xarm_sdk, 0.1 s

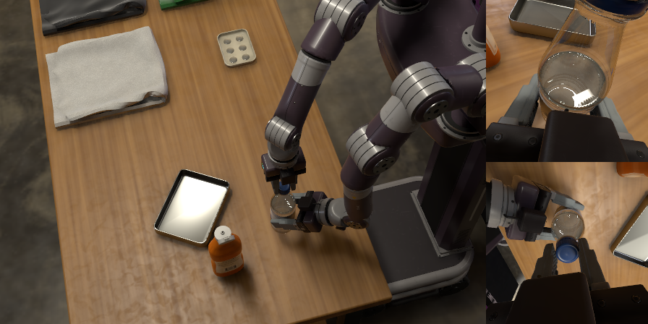R 456 129 204, 0 1 -100, 100 -1 0, 31. L 460 126 69, 71 -50 -50, -58 -82 0, 65. Camera 689 950 1668, -9 -53 -85, -97 25 -5
right.set_servo_cartesian([455.9, 129.0, 204.2, -179.9, -0.5, 89.3])
right.set_gripper_position(280)
left.set_servo_cartesian([460.3, 125.9, 69.2, 179.6, -59.9, -34.8])
left.set_gripper_position(589)

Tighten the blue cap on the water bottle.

right.set_servo_cartesian([455.5, 128.8, 204.2, -179.7, -0.4, 89.4])
right.set_gripper_position(245)
left.set_servo_cartesian([461.3, 125.9, 69.2, 179.4, -59.9, -34.6])
left.set_gripper_position(555)
